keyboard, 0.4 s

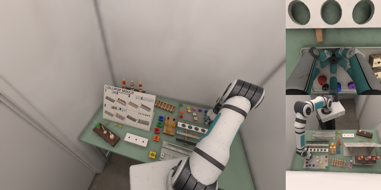R 549 859 518, 0 100 0, -31 0 95, 23, tips 0 -19 147, 19 -6 147, 12 16 147, -11 16 147, -18 -6 147. Base. Camera 878, 0 72 70, 100 0 0

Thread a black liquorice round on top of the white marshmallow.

> x17 thumb 0 5 -3 index -7 2 -4 middle -4 -6 -4 ring 4 -6 -4 little 7 2 -4
